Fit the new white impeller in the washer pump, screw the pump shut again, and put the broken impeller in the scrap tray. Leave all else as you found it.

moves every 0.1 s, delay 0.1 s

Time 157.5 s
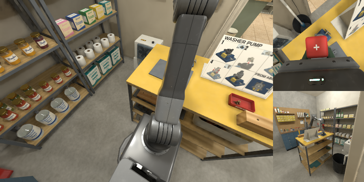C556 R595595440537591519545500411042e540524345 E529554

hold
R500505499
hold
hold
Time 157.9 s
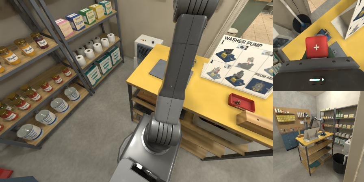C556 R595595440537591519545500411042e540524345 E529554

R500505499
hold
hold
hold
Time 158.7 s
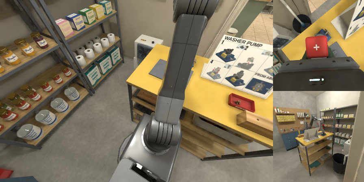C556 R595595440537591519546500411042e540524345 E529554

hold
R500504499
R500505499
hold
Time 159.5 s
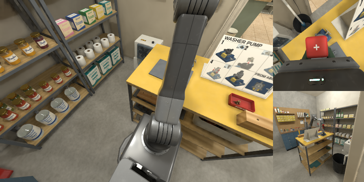C555 R595595440537591520547500412042e540524345 E529554

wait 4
R500504499500501501500
R500503499
R500501499500500501500
R500498499
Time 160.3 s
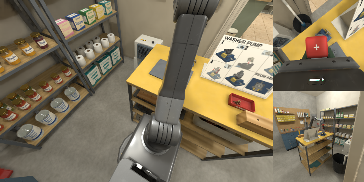C556 R595595440537591520547500412042e540524345 E529554

R500496499
R500492499500501500500
R499487498
R499480498
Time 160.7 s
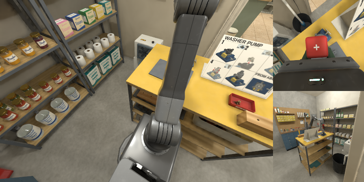C556 R595595440536591519547500412042e540524344 E529554

R499472497501502500500
R498479497
R500492500
hold
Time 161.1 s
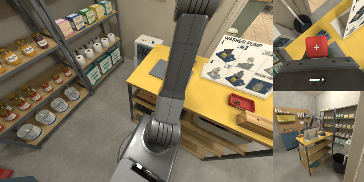C556 R595587440536591519546501411042e540523344 E529554

hold
hold
R505496488500503499500
R511494477500505499500
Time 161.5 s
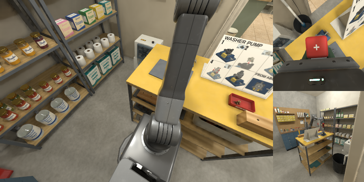C556 R595587439536591519545500411042e540523343 E529554

R517493464500508500500
R522493456500510500500
R525494453500511500500
R525496453500511500500
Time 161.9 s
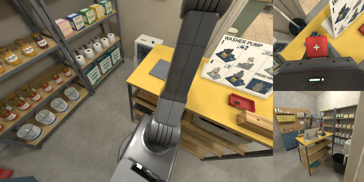C556 R604584424539591514533500406042e541518335 E529554

R524499453500512500500
R524500452500512500500
R525501453500511500500
R525502453500511499500
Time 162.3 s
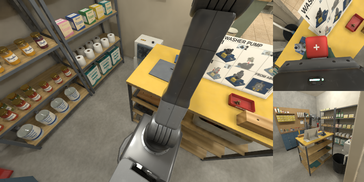C556 R615585403540591507516501401042e543513324 E529554

R525503453499512499500
R524502454499512500500
R524502454500511500500
R525502453500511499500
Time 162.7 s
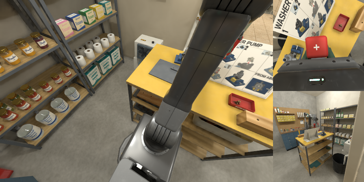C556 R626586383541591500498500400042e545510316 E529554

R524503453500511500500
R524503454500512500500
R524502454499512499500
R524502454499511499500
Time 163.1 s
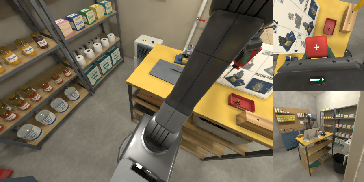C556 R638588363540591493481501402042e547509310 E529554

R524502454500511500500
R524503453500512500500
R523503453499512499500
R523502455499511499500
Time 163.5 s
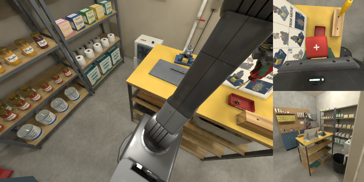C555 R649590342538591486464500407042e551509306 E529554

R522502458500510500500
R519502463500509500500
R513501473499507499500
R507499484499504499500
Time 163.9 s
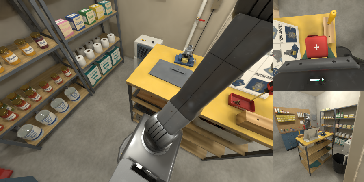C555 R658592325535591480451500413042e556510303 E529554

R502498493500502500500
R500498498
hold
hold
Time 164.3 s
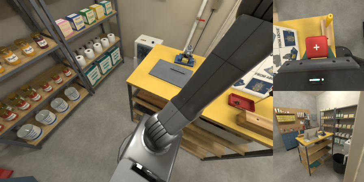C555 R660592322535591479448500414042e558510303 E529554

hold
hold
R497499500
R497499501
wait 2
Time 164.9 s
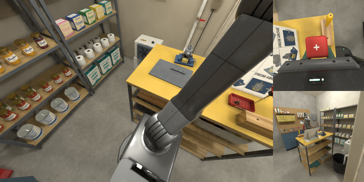C555 R659592322535591479448500414042e558510303 E529554

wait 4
R498499490
R498501479
R498502469500500499500
R498503463
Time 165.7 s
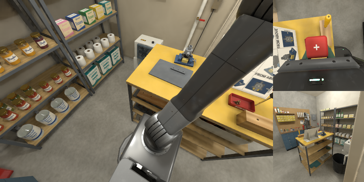C555 R659593318535591479448500414042e557510301 E529554

R498504467500499499500
R499506476
R499508487
R499510496
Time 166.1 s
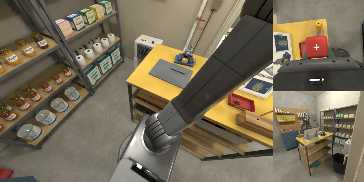C555 R659596304536591480449501414042e555508297 E529554

R498510500
R498509500
R498508500
R498507500
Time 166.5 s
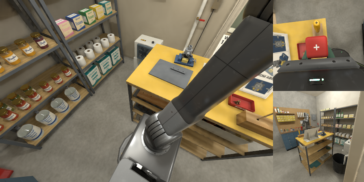C555 R659601303536591479449500414042e557509297 E529554

R498504500
hold
hold
hold
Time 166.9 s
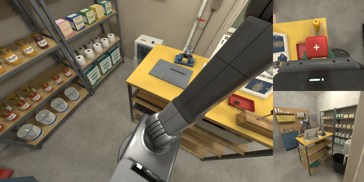C555 R659603303536591479449500414042e558509297 E529554

R498506500
R498514500
R498520500
R498521501
R498518501
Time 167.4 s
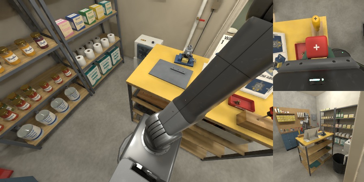C555 R660609303536591479449501414042e560510298 E529554

R498512500
R498508500
R498505500
R498502500
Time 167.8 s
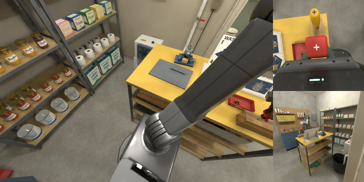C555 R659616303536591479449500414042e563512300 E529554

hold
hold
R498499500500500501533
hold
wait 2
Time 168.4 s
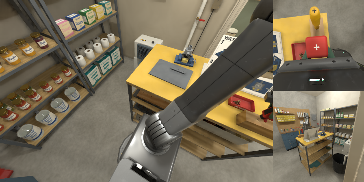C555 R660617303536591479449500414042e564512300 E529554

hold
hold
hold
hold
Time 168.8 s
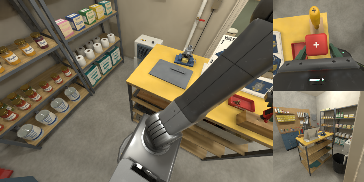C555 R659617303536591479449500414075e564512300 E529554

R491497505
R482495510
R472491516
R466487519
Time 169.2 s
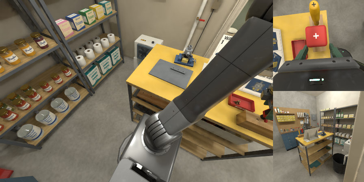C555 R654615306535591479449500414075e561511300 E529554

R467478519
R471471516
R477469512
R483472509
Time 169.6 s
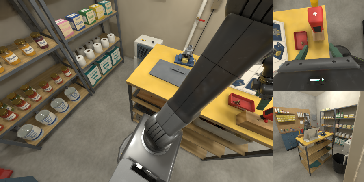C555 R641605314536591479449500414075e548507297 E529554

R488479507
R492487504500500501500
R496494502
hold
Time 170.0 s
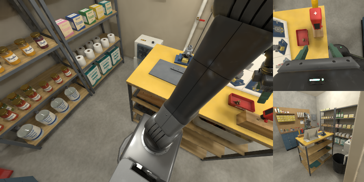C555 R637597316535591479449500414075e541505294 E529554

hold
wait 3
R501500500
hold
hold
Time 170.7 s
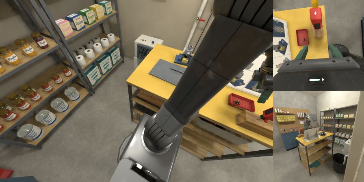C555 R637597317535591479449500414075e541505294 E529554

hold
hold
hold
hold
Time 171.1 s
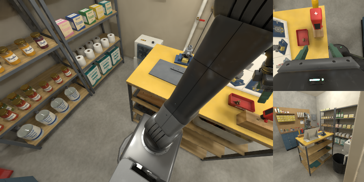C555 R637597317535591479449500414075e541505294 E529554

hold
hold
hold
hold
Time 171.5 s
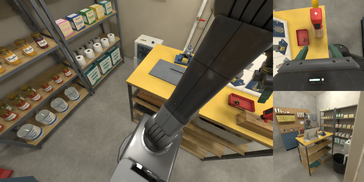C555 R637597317535591479449500414075e541505294 E529554

done
